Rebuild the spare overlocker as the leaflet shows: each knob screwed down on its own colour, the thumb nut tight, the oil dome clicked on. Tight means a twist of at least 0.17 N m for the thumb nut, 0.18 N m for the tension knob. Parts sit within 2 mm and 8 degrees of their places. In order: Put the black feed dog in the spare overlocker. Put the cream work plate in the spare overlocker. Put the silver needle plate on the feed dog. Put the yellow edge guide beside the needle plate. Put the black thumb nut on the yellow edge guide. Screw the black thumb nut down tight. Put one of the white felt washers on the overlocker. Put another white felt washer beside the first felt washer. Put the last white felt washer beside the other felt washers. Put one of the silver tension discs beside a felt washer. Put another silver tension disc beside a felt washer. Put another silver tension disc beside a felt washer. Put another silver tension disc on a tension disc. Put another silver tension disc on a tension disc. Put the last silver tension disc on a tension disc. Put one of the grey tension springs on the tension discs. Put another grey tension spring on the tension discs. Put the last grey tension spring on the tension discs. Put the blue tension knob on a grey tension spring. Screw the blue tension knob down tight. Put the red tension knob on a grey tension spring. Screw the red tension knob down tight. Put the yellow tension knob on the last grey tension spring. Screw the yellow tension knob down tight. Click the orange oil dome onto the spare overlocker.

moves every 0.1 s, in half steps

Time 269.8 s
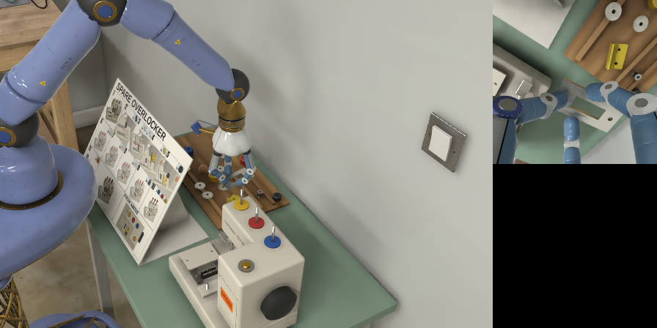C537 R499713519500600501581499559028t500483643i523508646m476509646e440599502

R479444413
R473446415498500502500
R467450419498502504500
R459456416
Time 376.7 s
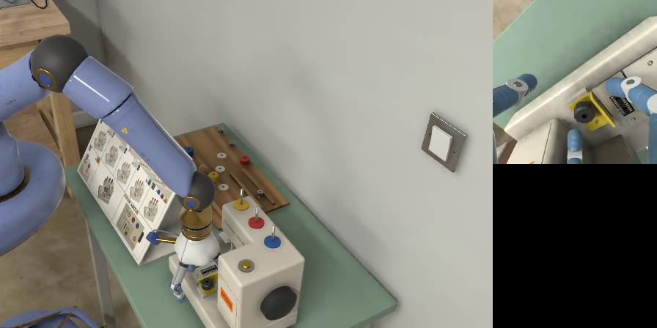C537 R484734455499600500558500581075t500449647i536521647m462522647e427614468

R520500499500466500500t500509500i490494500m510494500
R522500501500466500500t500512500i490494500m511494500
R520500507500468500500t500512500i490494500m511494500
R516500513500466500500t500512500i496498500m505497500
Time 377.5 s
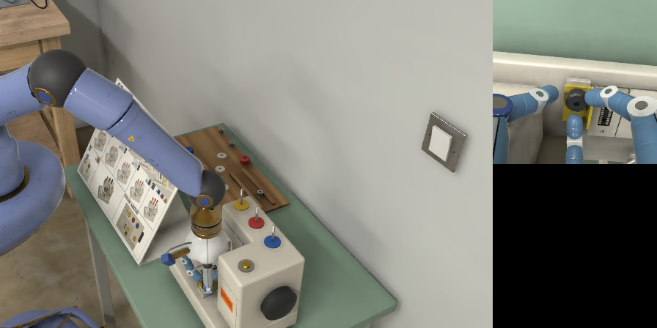C537 R488734457500600499488501599024t500475645i515509643m485508644e427618462

R500508502t500507501i505503502m501500502
R498510500t500501500i498499500m501500500
R498508500t500500499
Rt500503498i491495498m508496497
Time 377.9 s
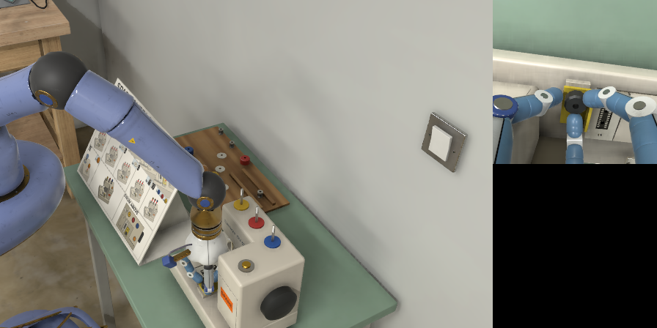C537 R488735457499600499487501599024t500477645i516509644m483509645e428619462

R500504500500500500500t500504499i493496499m508495497
Rt500505499i492496498m509495497
Rt500503499i491496497m510495496
Rt500503499i490495496m511495495
R500504498500526500500t500504498i489495495m512494494
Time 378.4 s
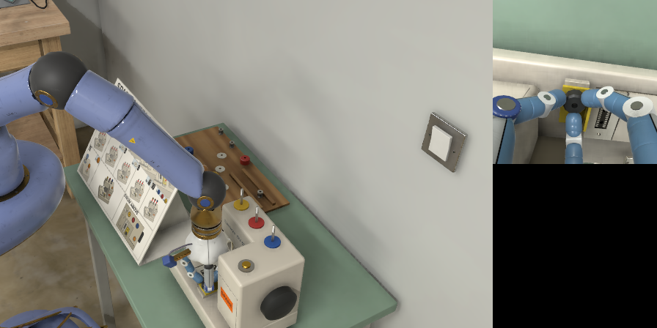C537 R488735457499600500487500599020t500481644i515508644m484508645e428619462

R500504496500570500500i488494495m513494494
R500504496500576500500t500505498i487495494m514493493
R500504496500542500500t500505498i485497494m514489492
Rt500506498i483499493m513487492
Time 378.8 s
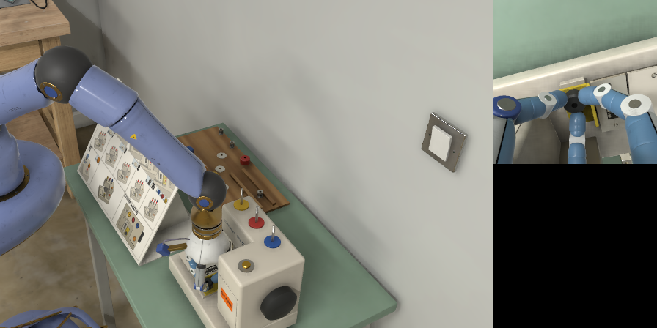C537 R488735458499600500527500596018t500482643i516504644m487511645e429618465

Rt500506497i481499492m513485491
Rt500507497i479499491m514484490
R500504496500528500500i478499491m515483489
R500504498500572500500t500508496i477499490m516483488
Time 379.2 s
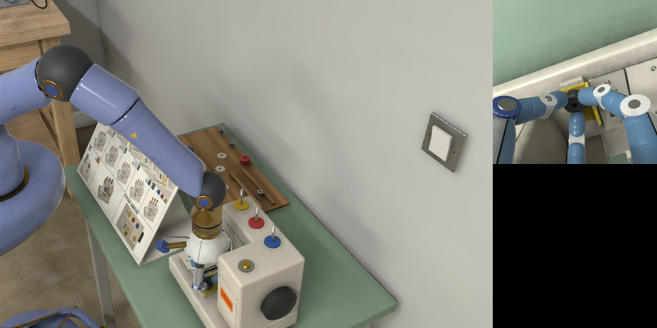C537 R488735458499600500542500591017t500483643i516503644m487510645e430618466

R500504498500576500500m516482488
R500506496500540500500t500505497i480503492m512483490
R498510494t500501500i488499495m510494494
R498510494500504500500i487499495m511493494
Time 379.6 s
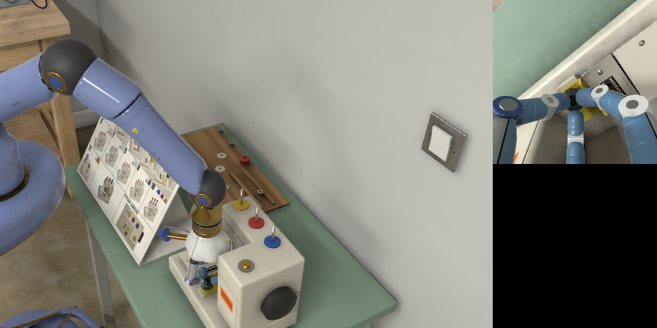C537 R489735458500600500563500577012t500486642i514502643m488508644e430617470

Rt500502499i486498494m512492493
R498508494t500501500i489497495m510493494
R500506496t500496502i497502499m502497498
R500502496t500490504i506507502m492503502
R498500496t500488505i509509503m489504503
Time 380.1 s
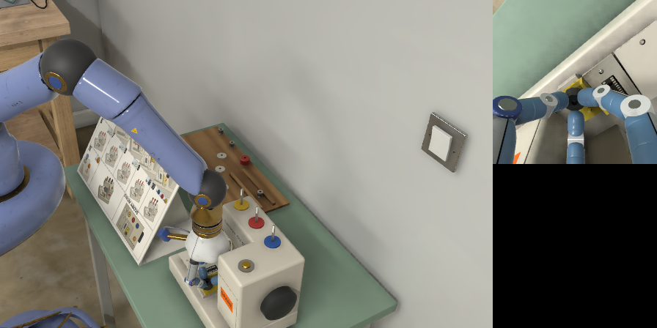C537 R489734458499600500564500577019t500481644i516505644m486509644e430617469

R498500498500478500500t500488505i510510504m488505504
R498498500500432500500t500496502i507508503m493503502
R500498500500402500500t500499500i502504501m498501500
R502500498500392502500i499501500
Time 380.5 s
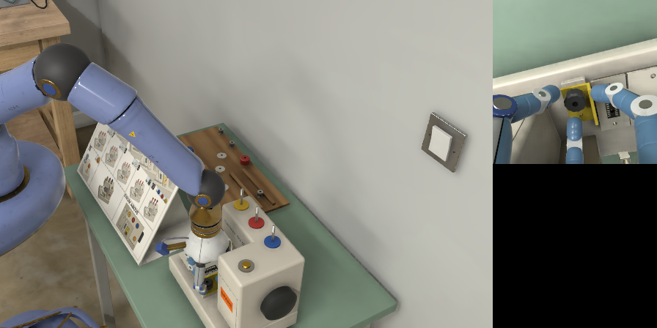C537 R488734457500600499515501599037t500474647i524514647m477513647e429617466

R500500498500418502500t500506500i495497500m505497500
R500504500500460500500m504498500
R500506500t500505500i495497500m504498500
R500506500t500507497i490495496m509495496
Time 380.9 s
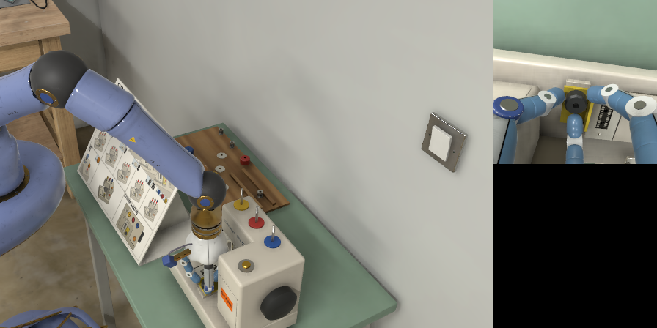C537 R488735457499600499487501599027t500480647i520511647m482510647e428619462

R500506500t500501500i497499499m502499500
Ri497499499
Ri499502501
Rt500502500i500503501m500501500
Rt500506500i501503501
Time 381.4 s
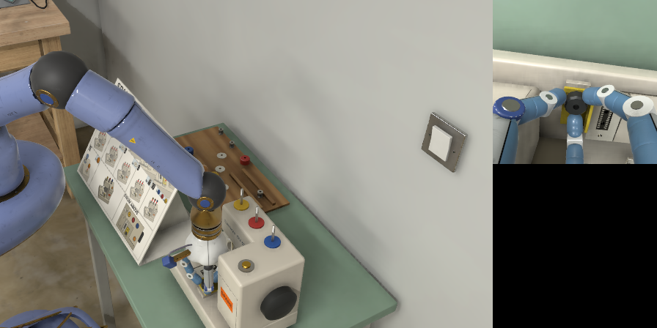C537 R488735457499600499487501599023t500482647i517508646m482511647e428619462

hold
Rt500501500i500502501m501499500
R500502502t500511494i485493493m515491492
Rt500522486i472486482m528483481
R500502502500508500500t500529480i464481471m536479471
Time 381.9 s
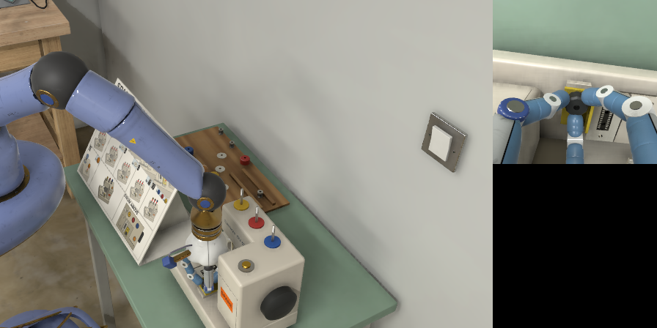C537 R488736457499600499487501599018t500485646i516507645m484510646e428619462

R500500502500546500500
R500498502500580500500i465484472m534480472
R500498502500560500500m532478473
R500498502502524500500i464493475m530474473
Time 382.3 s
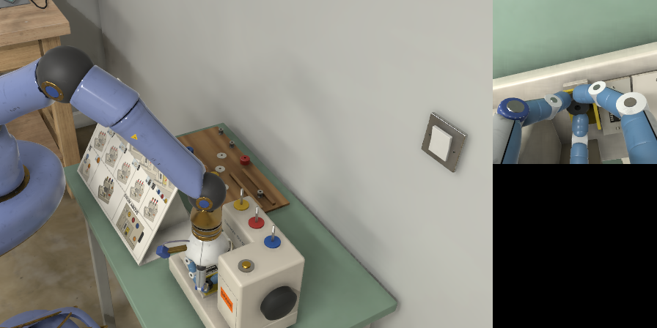C537 R488736457499600498526502597016t500487645i515496642m488514645e430618466

Ri465500479m529472472
Ri465501479m528471472
R502498502504508500500i465502479m528470472
R502498502504546500500i464503479m528469471
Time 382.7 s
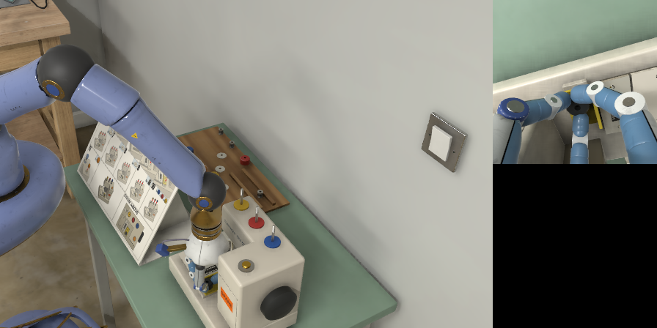C537 R488736457499600498530502595016t500487645i515495642m488514645e430618467

R502500502504580500500i464504479m528468470
R502498502504562498500t501527482i465507480m526466471
Rt501526482i465509481m524464471
R502498504504506500500t501526483i464510481m525462469
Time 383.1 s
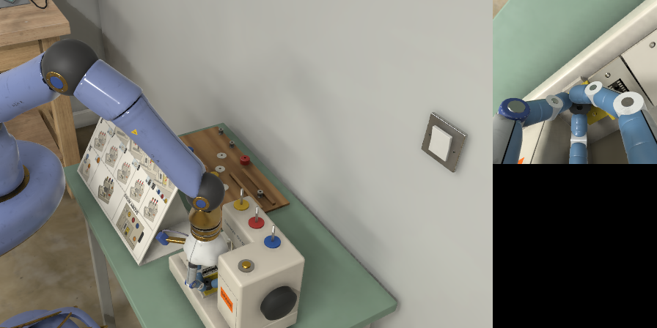C537 R488736456500600499564501577014t500488644i515494642m486511645e431617470

Rt501524484i463510480m528469470
Rt501519488i469503483m526476477
R510496510t500501499i496503500m501503502
R512492510t500490503i509509506m490515507
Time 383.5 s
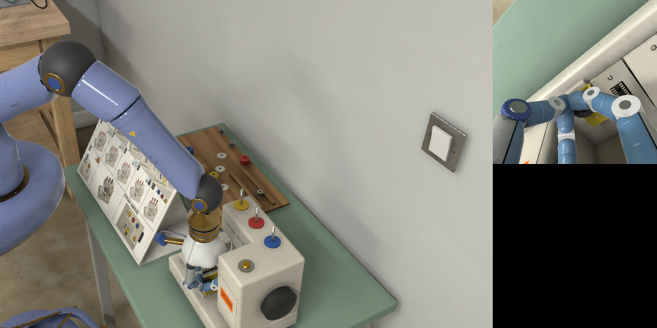C537 R487736456499600500564501577005t500490643i509495639m491494639e430617469

R510490510t500485503i515512506m485518507
R506492508500494500500t500487502i515515506m487517506
R504496504500454500500i512514504m490513503
R502498500500414500500i503510502m498505501
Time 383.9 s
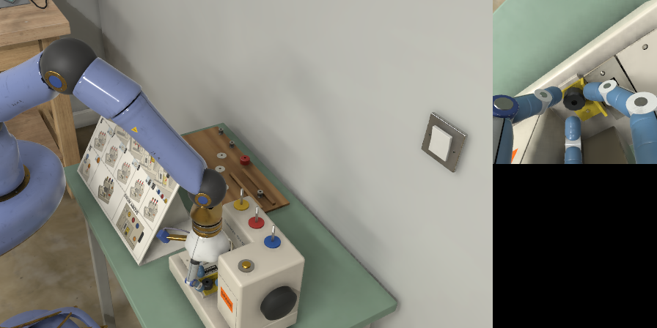C537 R489734458500600500552501586035t500475646i524507646m477512646e430617469

R500498498500396502500i499506501e488510459
R500500498500400502500t500502500i496502500m503499500
R500502498502438500500t500504500i495498500m504497500
R498506500502478500500t500504500i495498500m504497500
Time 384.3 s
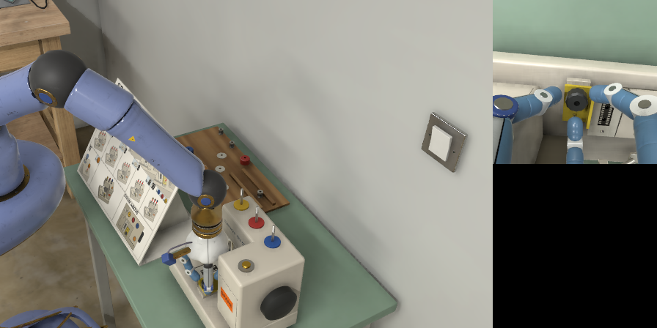C537 R488734457499600499489501599033t500477646i522512647m478513647e427619462

R498508500t500503500i495498500m504497500
R500508500t500502499i495498498m504498498
Rt500508496i487493493m512493494
Rt500517492i478488487m521488488
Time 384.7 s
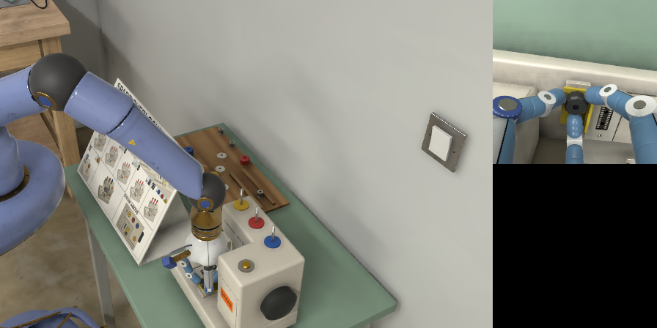C537 R488735457499600500487500599022t500481645i517508645m483510645e428620461

R500502500i480490489m520489488
Rt500520489i471486481m528484480
R500500500500508500500t500521488i470485479m529484478
R498500500500546500500m530483478
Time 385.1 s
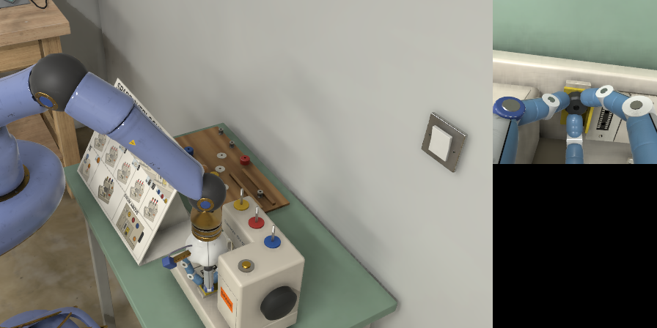C537 R488736457499600500488500599017t500485644i516507644m484509645e428620461

R498500500500580500500t500521487i469486478m530483477
R498500502500560500500t500523486i466487476m531480475
R498500502500524500500t500524485i464491475m528477474
Ri465494477m528475474
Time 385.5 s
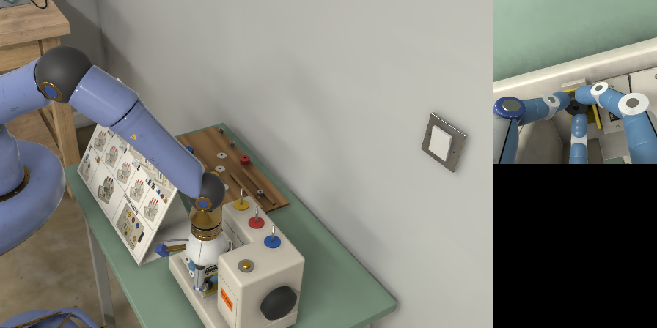C537 R488736457500600499528501596017t500485644i516500643m488513644e429618465

Ri465495477m528474474
R500498500502508500500
R500500500502546500500i464497477m527472474
R500500502502578500500
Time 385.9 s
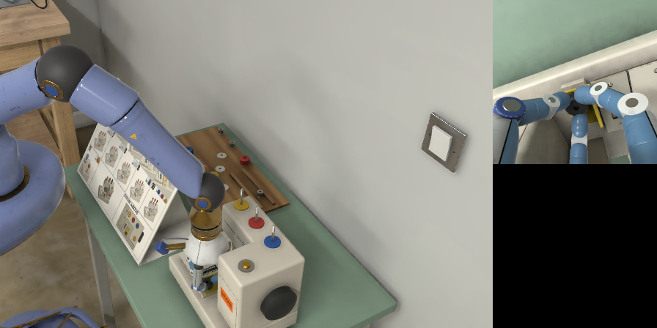C537 R488736457500600499542501591016t500485644i516498643m488514644e430618467

R502498502502560500500i464500478m525470474
Ri465504479m524466472
hold
Rt501524485i464506480m522464473
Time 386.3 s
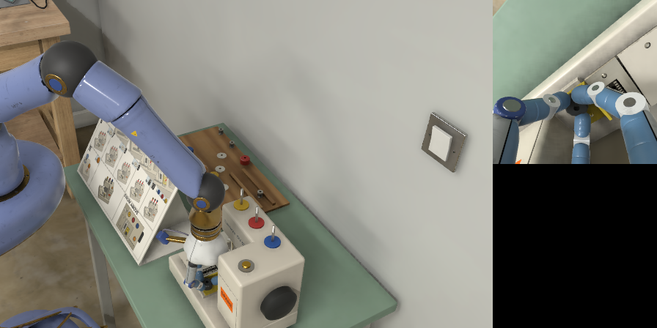C537 R488736457499600500564500577016t500486644i515497642m490516644e431617469

R502498500500502500500t501518489i471505485m519471479
Rt500507497i490500496m508491496
Rt500499500i501500500m500500501
Rt500499500i501501500m499500500
R502500502t500499500i500502500m498500500
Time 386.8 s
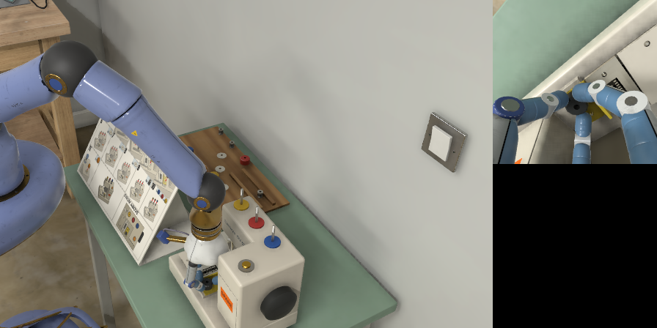C537 R488736457499600500565500576021t500483644i518496642m489517645e431617469

Rt500498500i501502500m497500500
Rt500497499i502504500m496501499
Rt500497499
Ri502504501m499501500
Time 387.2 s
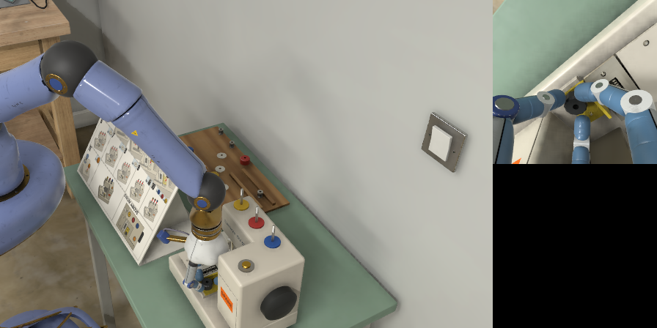C537 R488736458500600500565500576026t500479644i519498642m486518644e431617469

Rt500500501i502504501
Rt500501500
R500498500t500501500
R502494500
R502492500i501502502
R500492500500492500500t500498501i501504502m497498501
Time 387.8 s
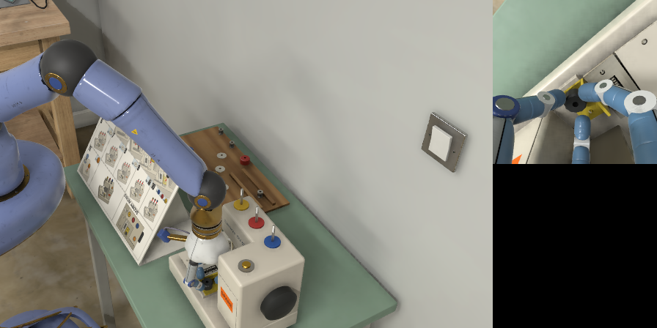C537 R489735458500600500565500576026t500480644i521501643m486518644e430617469

R498494500500454500500t500496502i501507503m495497502
R498498498500414502500t500495502i501508502m494496501
R500500498500394502500i501507502m495497501
R500500498500400502500t500497501i501505501m496498501
